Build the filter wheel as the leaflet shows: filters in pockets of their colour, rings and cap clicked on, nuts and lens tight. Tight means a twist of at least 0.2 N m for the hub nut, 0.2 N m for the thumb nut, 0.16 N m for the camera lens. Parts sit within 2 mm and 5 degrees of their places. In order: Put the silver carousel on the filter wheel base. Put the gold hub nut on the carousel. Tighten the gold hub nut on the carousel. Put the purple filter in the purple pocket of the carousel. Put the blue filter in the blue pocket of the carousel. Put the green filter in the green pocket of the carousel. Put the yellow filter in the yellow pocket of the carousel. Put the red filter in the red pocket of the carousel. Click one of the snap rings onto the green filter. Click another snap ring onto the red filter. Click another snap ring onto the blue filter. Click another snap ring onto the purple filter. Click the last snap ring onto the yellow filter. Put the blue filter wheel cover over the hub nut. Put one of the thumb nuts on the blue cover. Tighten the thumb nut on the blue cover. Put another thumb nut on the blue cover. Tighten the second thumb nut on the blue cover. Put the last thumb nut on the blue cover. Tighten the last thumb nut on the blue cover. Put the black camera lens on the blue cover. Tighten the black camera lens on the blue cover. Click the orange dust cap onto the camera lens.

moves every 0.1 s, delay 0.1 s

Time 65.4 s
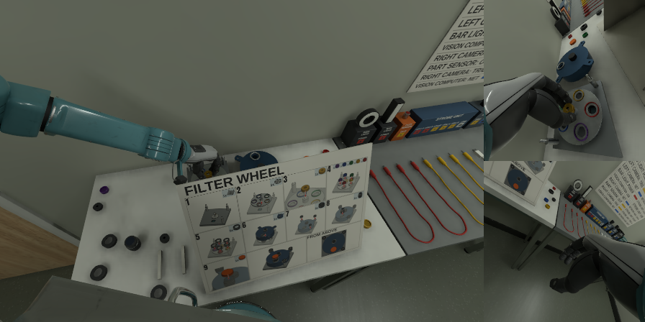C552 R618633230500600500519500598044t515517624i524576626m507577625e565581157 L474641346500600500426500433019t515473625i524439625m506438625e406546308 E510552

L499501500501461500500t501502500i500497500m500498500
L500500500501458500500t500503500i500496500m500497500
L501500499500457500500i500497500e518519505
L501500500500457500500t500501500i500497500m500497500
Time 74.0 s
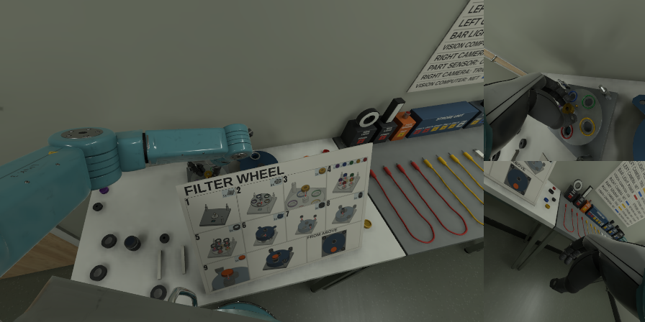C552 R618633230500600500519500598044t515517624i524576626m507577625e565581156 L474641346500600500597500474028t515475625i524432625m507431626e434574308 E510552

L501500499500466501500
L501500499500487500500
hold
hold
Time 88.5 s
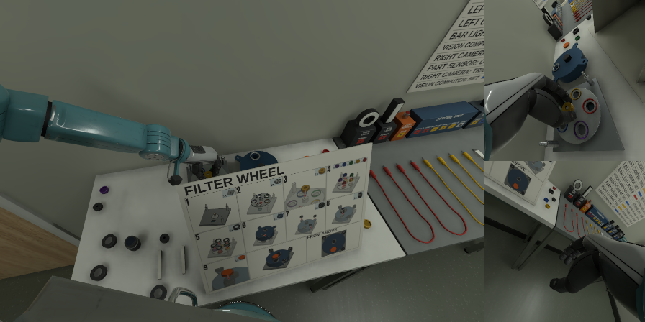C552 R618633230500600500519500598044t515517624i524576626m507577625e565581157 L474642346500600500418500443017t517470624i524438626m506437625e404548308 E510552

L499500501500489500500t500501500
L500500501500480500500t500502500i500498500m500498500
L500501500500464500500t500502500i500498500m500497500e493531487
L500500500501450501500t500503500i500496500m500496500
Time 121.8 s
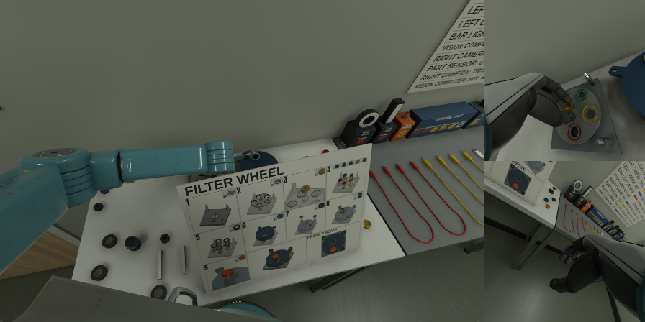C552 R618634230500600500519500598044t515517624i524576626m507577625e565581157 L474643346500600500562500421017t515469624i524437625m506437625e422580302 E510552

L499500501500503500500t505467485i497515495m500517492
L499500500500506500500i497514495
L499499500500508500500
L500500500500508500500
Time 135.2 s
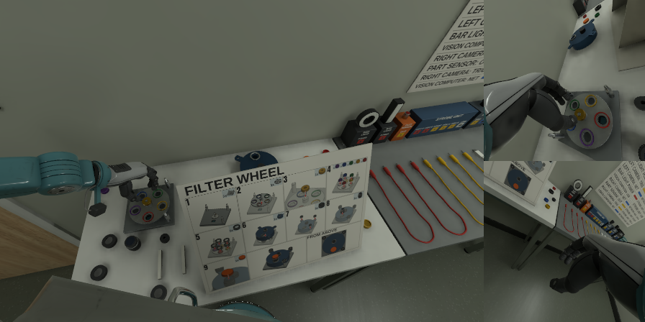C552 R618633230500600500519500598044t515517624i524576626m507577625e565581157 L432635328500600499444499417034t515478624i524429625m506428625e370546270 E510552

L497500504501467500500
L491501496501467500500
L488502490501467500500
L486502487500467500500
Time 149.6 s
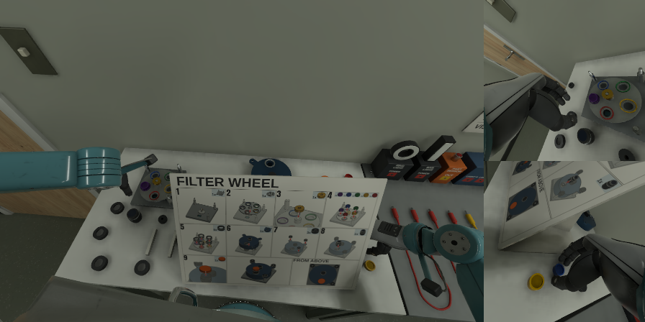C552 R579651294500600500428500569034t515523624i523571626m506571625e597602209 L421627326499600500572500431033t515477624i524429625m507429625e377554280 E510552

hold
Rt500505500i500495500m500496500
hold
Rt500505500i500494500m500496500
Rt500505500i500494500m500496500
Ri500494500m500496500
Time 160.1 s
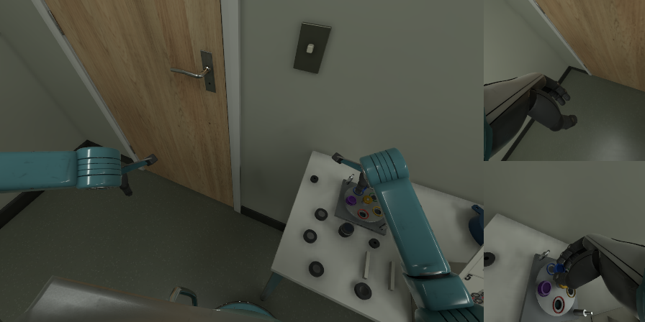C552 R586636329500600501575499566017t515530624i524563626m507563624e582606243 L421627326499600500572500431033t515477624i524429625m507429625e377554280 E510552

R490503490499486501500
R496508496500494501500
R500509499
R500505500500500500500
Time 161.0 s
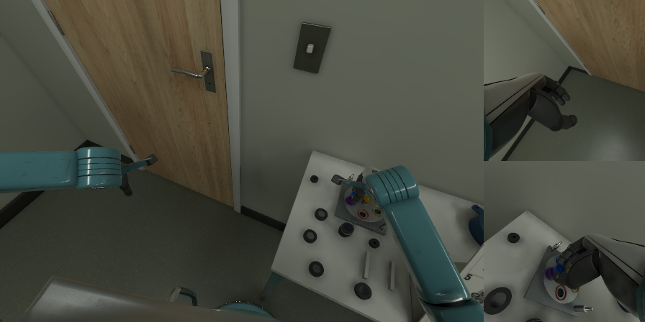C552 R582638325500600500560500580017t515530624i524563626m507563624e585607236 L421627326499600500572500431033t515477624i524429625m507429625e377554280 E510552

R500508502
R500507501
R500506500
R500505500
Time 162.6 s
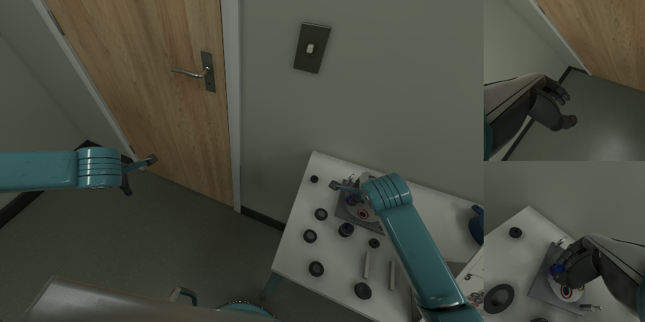C552 R582643324500600500560500580017t515531624i524563626m507563625e585607234 L421627326499600500572500431033t515477624i524429625m507429625e377554280 E510552

hold
hold
hold
R501489500
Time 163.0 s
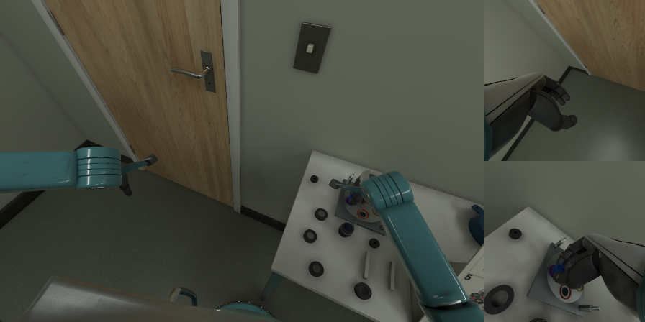C552 R582642324500600500560500580017t515531624i524563626m507563625e586607234 L421627326499600500572500431033t515477624i524429625m507429625e377554280 E510552

R502480501500501500500
R506479507500509500500
R511484513500517500500
R515492518500523500500
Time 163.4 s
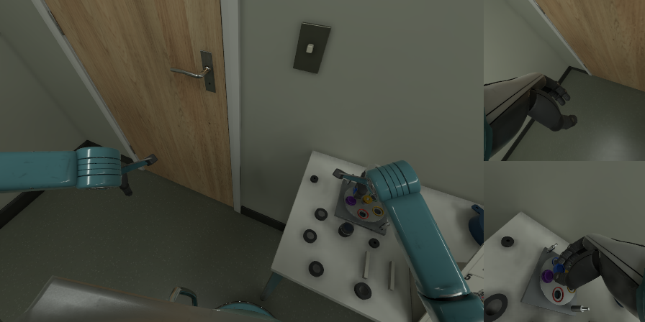C552 R584635326500600500566500575017t515531624i524563626m507563625e585606238 L421627326499600500572500431033t515477624i524429625m507429625e377554280 E510552

R516500519500524500500
R511511513500518500500t503513497m500496499
R507520507500510499500
R503519503500504499500
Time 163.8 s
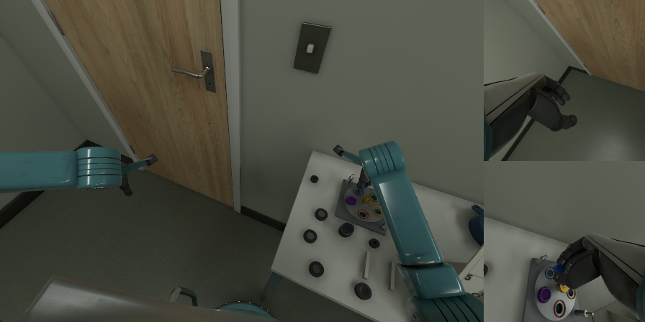C552 R589637332499600500585500552017t516530624i524563626m507563625e579604248 L421627326499600500572500431033t515477624i524429625m507429625e377554280 E510552

R500513501
R500507500
hold
hold
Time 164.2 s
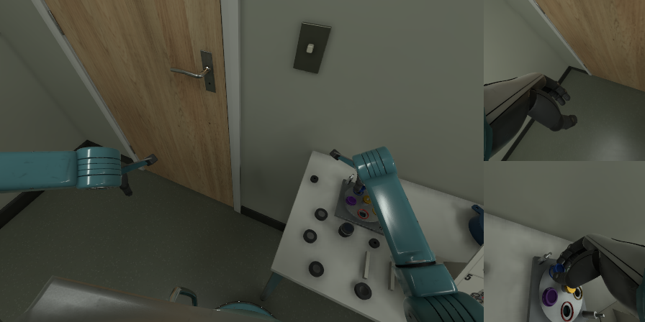C552 R590642333500600500586500551017t516530624i524563626m507563625e578605248 L421627326499600500572500431033t515477624i524429625m507429625e377554280 E510552

R500500499
hold
R500502499
R501504499
R501505499
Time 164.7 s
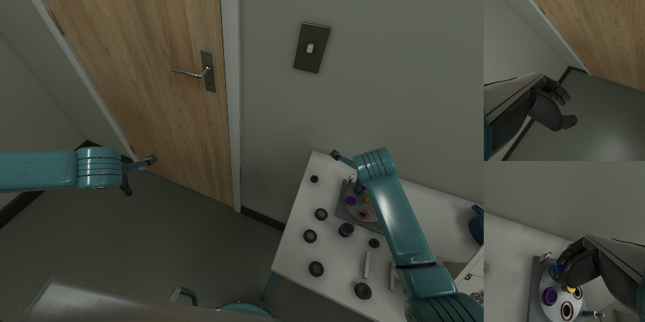C552 R590642333500600500586500551017t516530624i524563626m507563625e578605248 L421627326499600500572500431033t515477624i524429625m507429625e377554280 E510552

R500504500
R500504500
R500504500
R500504500
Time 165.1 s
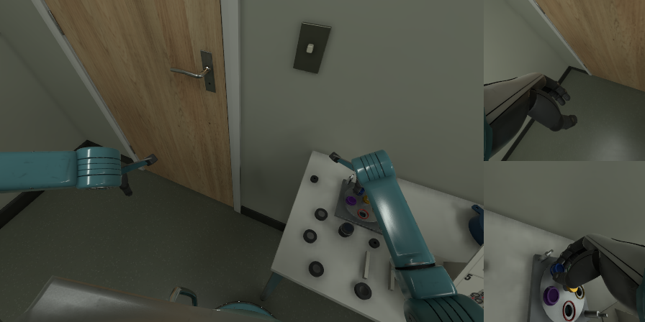C552 R590644333500600500586500551017t516530624i524563626m507563625e577605247 L421627326499600500572500431033t515477624i524429625m507429625e377554280 E510552

R500503500
R499503500
hold
hold
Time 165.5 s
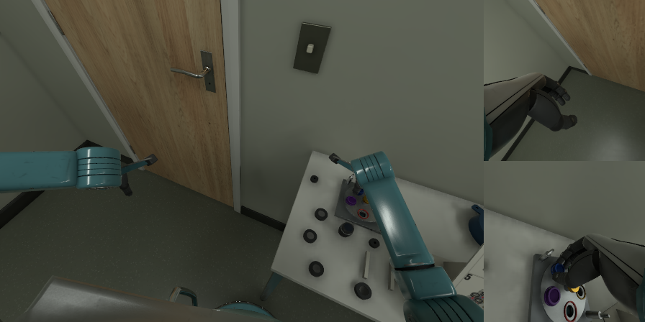C552 R590645333500600501586499551017t516530624i524563626m507562624e577605247 L421627326499600500572500431033t515477624i524429625m507429625e377554280 E510552

R500500500500500500500
hold
hold
Rt501514496
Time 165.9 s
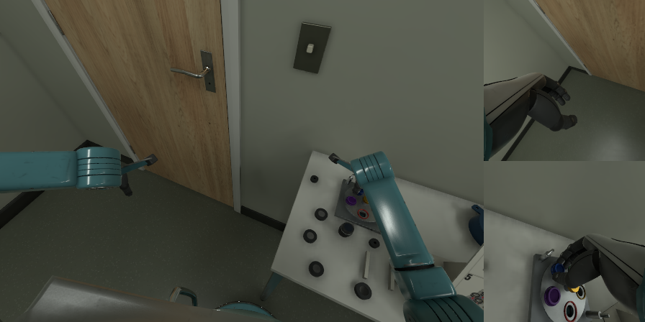C552 R590645333501600501586499551017t516530624i524563626m507562625e577605247 L421627326499600500572500431033t515477624i524429625m507429625e377554280 E510552

R500501500t500508498i499494498m500498499 L502498504
R500502500t500501500i500499500m500499500 L507493514
R500503500499500501500t500499500i500501500m500501500 L512488525
Rt500499500i500502500m500502500 L515485532
Rt500499500i500502500m500503501 L514485531
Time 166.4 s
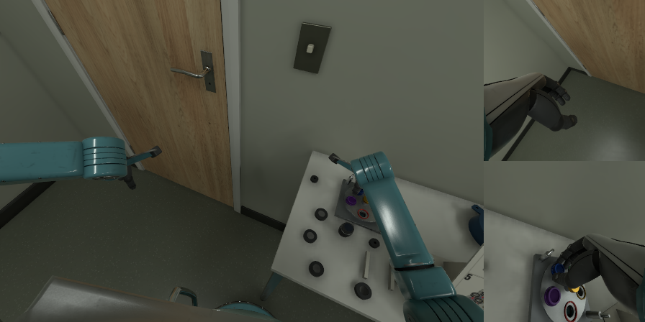C552 R590645333500600500586499551019t516528625i525563626m507562624e577605247 L424624332499600500572500431033t515477624i524429625m507429625e379554284 E510552

Rt500498500i500503500m500504501 L510489523
R499500499t500493500i500507500m500510502 L506494513
R500493499m500512502 L503497506
R500482500500497500500t499496500i499504500m500512502
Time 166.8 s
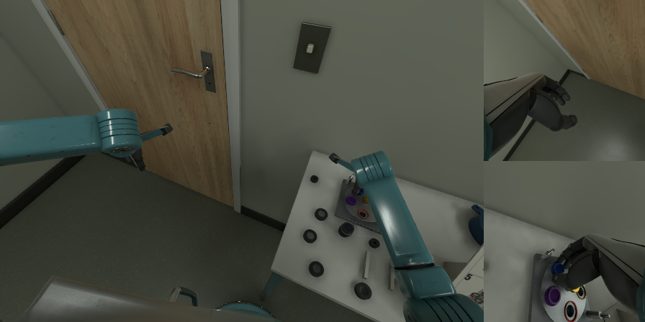C552 R590645333500600500586500551025t516526625i524567626m507565624e577605247 L428619341499600499572500431033t515477624i524429625m507429625e384555290 E510552

R500469501500492500500m500503500 L500500500
R501463497500486500500m500498500
R503463488500478500500 L500501499500500499500
R505467479500472500500
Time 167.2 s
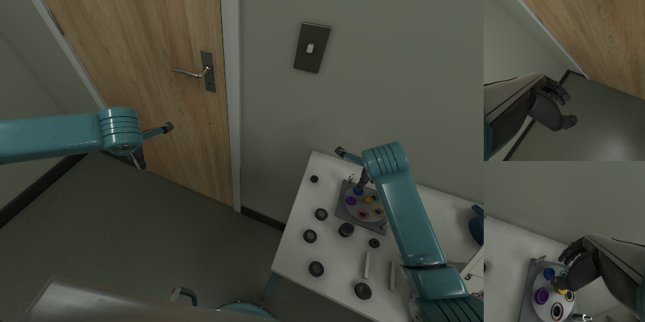C552 R590634332500600500580500560036t515522625i524571626m507574626e581604247 L429619342499600500572500431033t515477624i524429625m507429625e385555290 E510552

R507469473500470500500
R508470471500470501500e539489470
R508470470500471501500e540484470
R510468470499471500500e537481472
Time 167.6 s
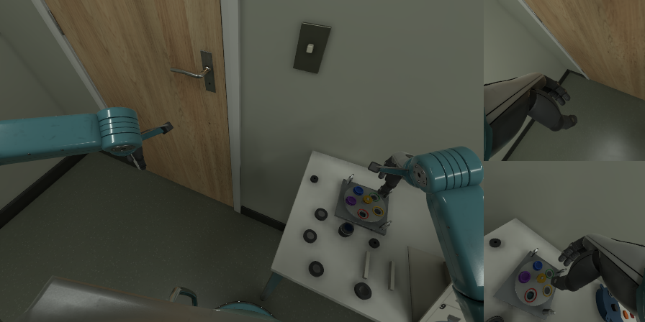C552 R592620322500600500548499588035t515522625i524571626m507572626e595602235 L429619342500600500572500431033t515477624i524429625m507429625e384555290 E510552

R514466472499471500500
R518463475500473501500
R522459480500476501500
R527456486499479501500
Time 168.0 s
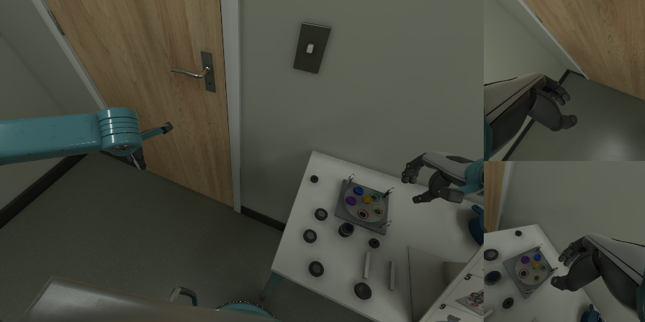C552 R598605310501600500508499600035t515522625i523571626m507572626e610593224 L429619342500600500572500431033t515477624i524429625m507429625e384555290 E510552

R532454494499483501500
R536454502500488501500
R538456509500493500500
R537460513500497500500
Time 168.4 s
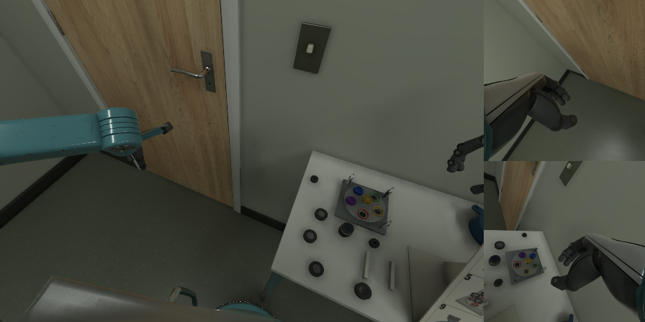C552 R611586306500600500482500598035t515522625i524571626m507572626e621580225 L429619342500600500572500431033t515477624i524429625m507429625e384555290 E510552

R532467513
R525475511
R516483508
R509490505
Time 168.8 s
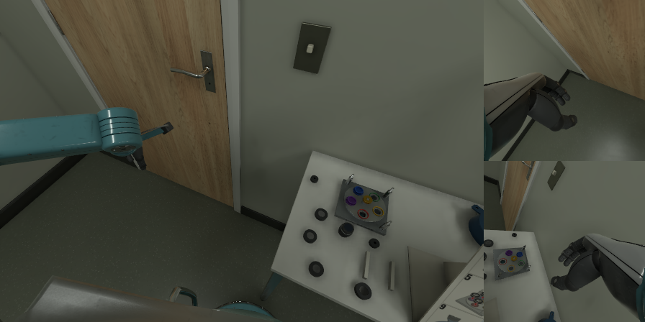C552 R624572311500600500479500598035t515522625i524571626m507572626e626568234 L429619342500600500572500431033t515477624i524429625m507429625e384555290 E510552

R504496502
hold
hold
B500498498
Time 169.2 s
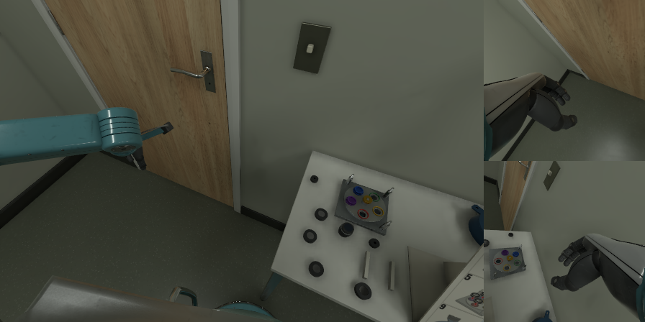C552 R627569313500600500479500598035t515522625i524571626m507572626e626566235 L429619342500600500572500431033t515477624i524429625m507429625e384555290 E510552

B501492490
L500499500 B502482477
B503472464
B504462452
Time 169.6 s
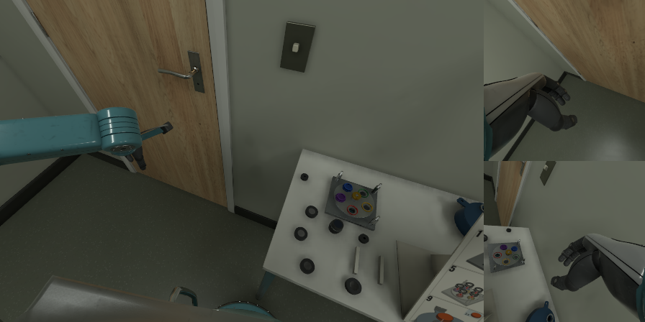C552 R627569313500600500480500598035t515522625i524571626m507572626e625566237 L429620342501600500572499431033t515477624i524429625m507429625e382555288 E510552

B504454443
B504449436
B503445431
B503443428
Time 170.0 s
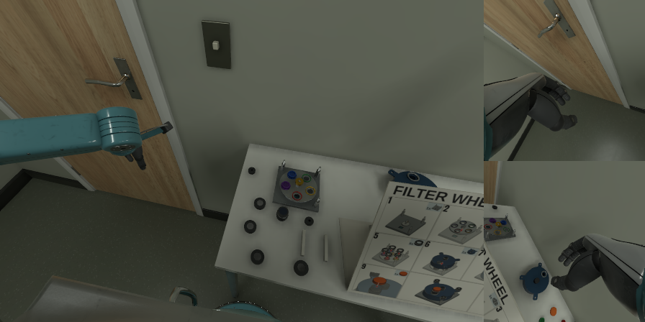C552 R627569313500600500480500598035t515522625i524571626m507572626e623566239 L429619342500600500572499431033t515477624i524429625m507429625e379555286 E510552

B504444428
B504447431
B503451437
B503457445
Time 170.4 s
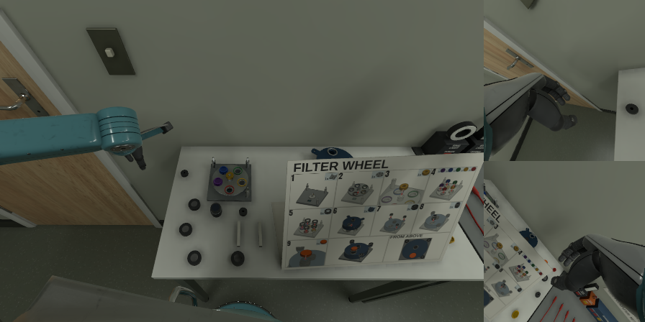C552 R627570313500600500480500598035t515522625i524571626m507572626e623566238 L428619341500600499572500431033t515477624i524429625m507429625e379555287 E510552

B503464455
B503473466
B502484479
B501494491
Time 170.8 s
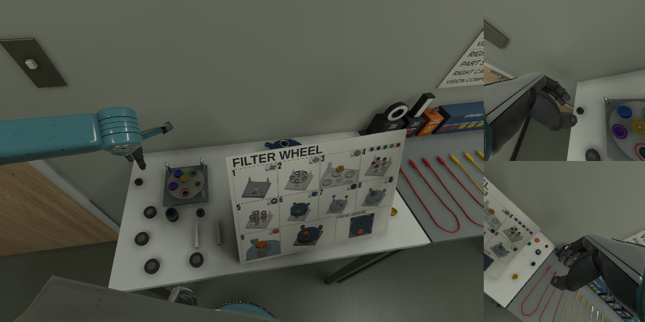C552 R627570313500600500480500598035t515522625i524571626m507572626e625566236 L428619342500600500572500431033t515477624i524429625m507429625e382555289 E510552

L498501500 B503496492
B510490482
B517481468
B523472455
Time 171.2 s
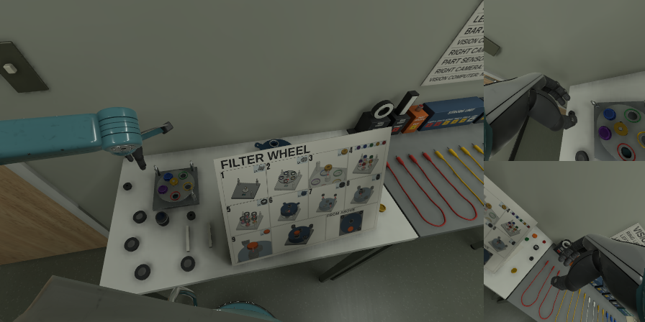C552 R627569313500600500480500598035t515522625i524571626m507572626e626566237 L429619342501600500572499431033t515477624i524429625m507429625e383555288 E510552

B528465445
B531461437
B533458431
B535456428
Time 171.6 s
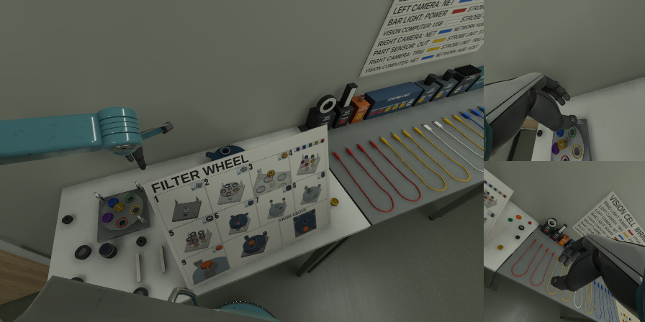C552 R627569313500600500480500598035t515522625i524571626m507572626e624566237 L429619342500600500572499431033t515477624i524429625m507429625e380555285 E510552

B535455428
B534456430
B532460434
B529465441
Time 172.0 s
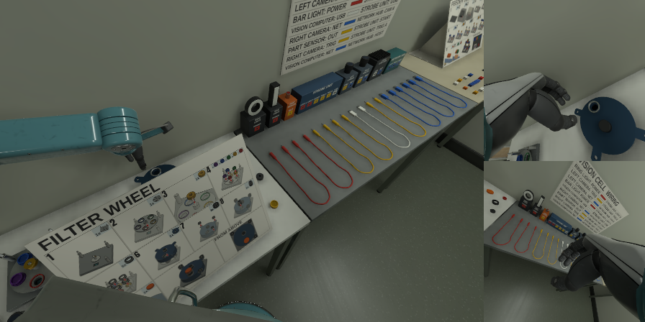C552 R627569313500600500480500598035t515522625i524571626m507572626e623566237 L429619342500600499572500431033t515477624i524429625m507429625e380555285 E510552

B524470451
B519477462
B513484473
B507492486
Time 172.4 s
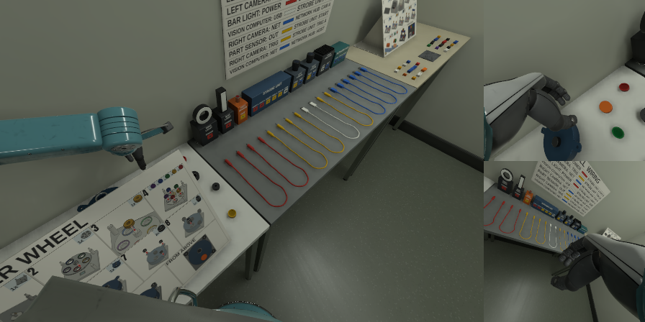C552 R627570313500600500480500598035t515522625i524571626m507572626e625566236 L428619342500600499572500431033t515477624i524429625m507429625e382555288 E510552

hold
hold
hold
hold
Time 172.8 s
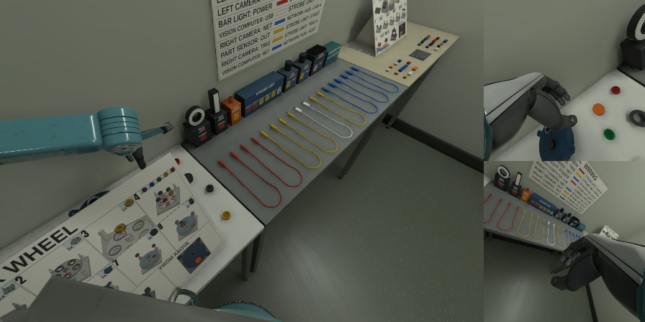C552 R627569313500600500480500598035t515522625i524571626m507572626e627566235 L429619342500600500572500431033t515477624i524429625m507429625e385555290 E510552

hold
hold
hold
L499503503500507500500
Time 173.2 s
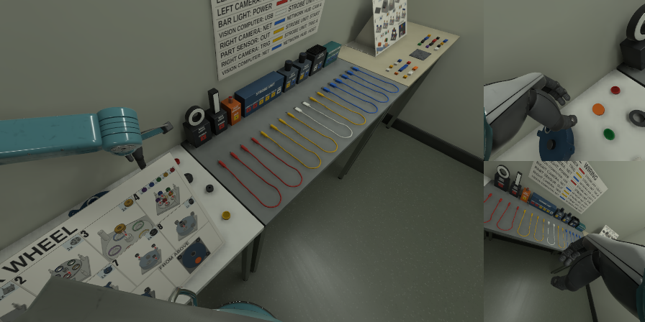C552 R627569313500600500480500598035t515522625i524571626m507572626e627566235 L429619342500600500572500431033t515477624i524429625m507429625e384555290 E510552

L498507506500516500500
L497512508500524500500
L496514510500530500500
L496515510500533500500
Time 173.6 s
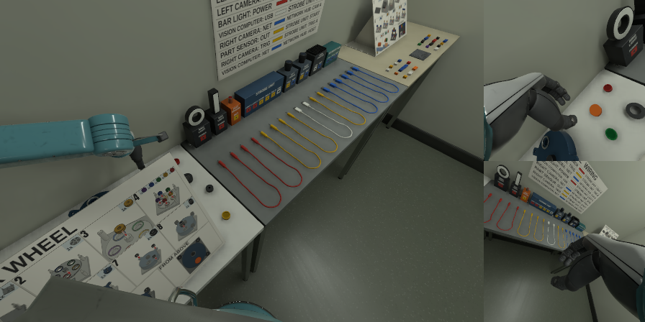C552 R627569313500600500480500598035t515522625i524571626m507572626e626566235 L428623344500600499551499414033t515477624i524429625m507429625e381554287 E510552

L497515508501535499500
L498515506501536499500
L500514503500536499500
L503514500500535499500
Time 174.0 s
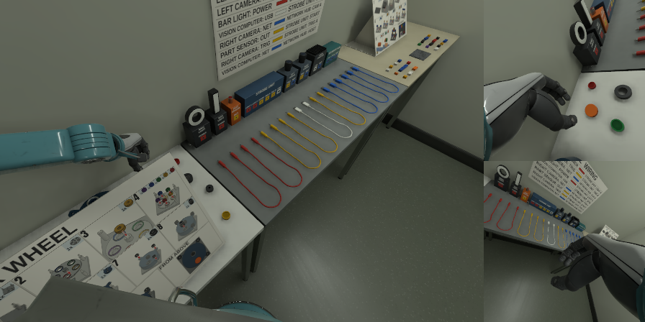C552 R627569313500600500480500598035t515522625i524571626m507572626e626566235 L427629348500600500502500400033t515477624i524429625m507429625e376552280 E510552

L506515496500535499500e498495498
L513515489500534500500e500496502
L520514483501532500500e502499504
L526513477501522499500e502502503
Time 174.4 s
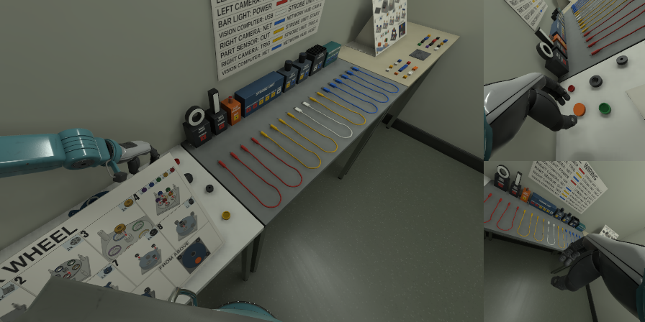C552 R627569313500600500480500598035t515522625i524571626m507572626e626566235 L431636344499600500453499412033t515477624i524429625m507429625e375550279 E510552

L527511476500511499500e503507502
L519511482499504500500
L508511492
L502508498500500500500
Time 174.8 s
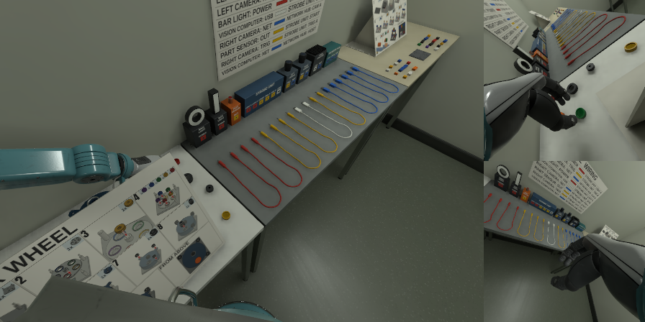C552 R627569313500600500480500598035t515522625i524571626m507572626e626566235 L440641336500600500440500420033t515477624i524429625m507429625e377553280 E510552

hold
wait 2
L500500500
L500501500
L500504500
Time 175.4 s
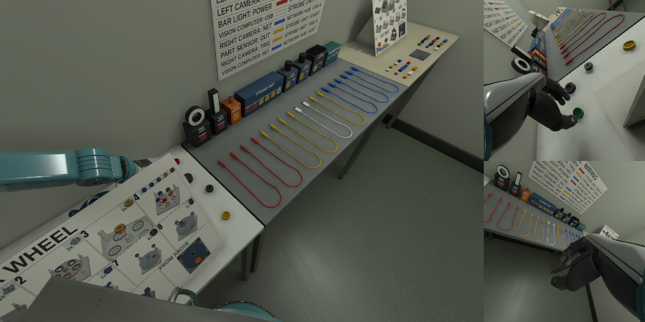C552 R627569313500600500480500598035t515522625i524571626m507572626e626566235 L440642336500600500440500420033t515477624i524429625m507429625e377554280 E510552

L500508500
L500513500
L500516501
L500515500
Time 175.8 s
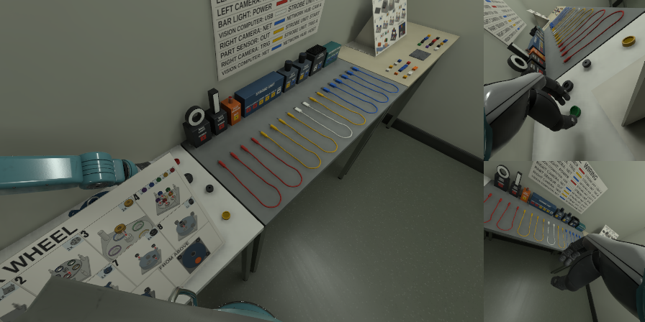C552 R627569313500600500480500598035t515522625i524571626m507572626e626566235 L440647336500600500440500420033t515477624i524429625m507429625e378556281 E510552

L499512500
L500509500
L500506500
hold
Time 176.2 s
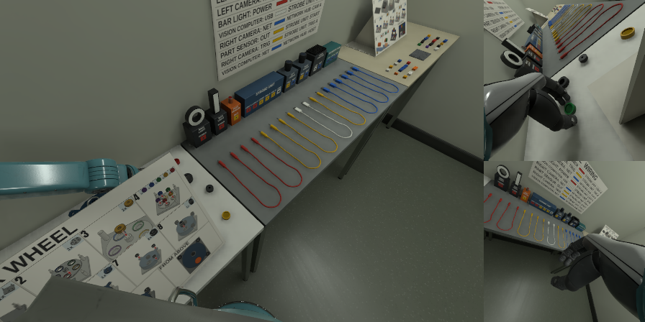C552 R627569313500600500480500598035t515522625i524571626m507572626e626566235 L440651336500600500440500420033t515477624i524429625m507429625e380559282 E510552

hold
Lt500498500i500502500m500503500
Lt500496500i500504500m500505500
hold
Lt500496500i500504500m500505500
Li500504500m500505500
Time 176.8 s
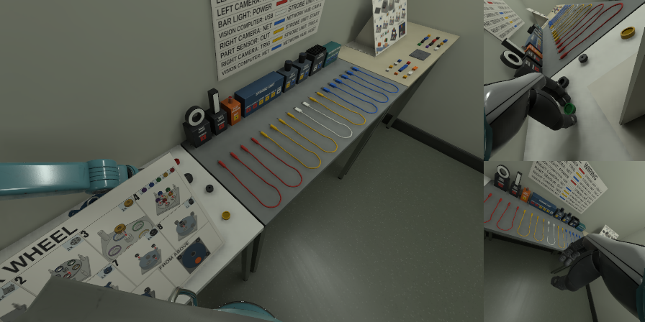C552 R627570313500600500480500598035t515522625i524571626m507572626e626566235 L440651336500600500440500420028t515475624i524432625m507433625e380560282 E510552

Lt500497500i500504500m500505500
Lt500496500i500504500m500505500
Li500505500m500505500
Lt500501500i500505500m500500499
